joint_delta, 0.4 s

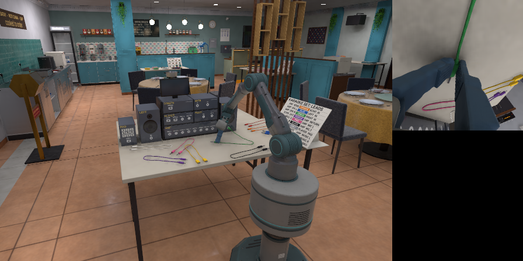R joints -11 40 95 30 59 -75, 544 207 816, -25 38 -89, -87 31 38, 9. Torso joints 65. Base. Camera -973 705 1511, 91 -20 -36, -22 -98 -1

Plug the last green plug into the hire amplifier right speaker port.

R499474506495502528491 B500500500
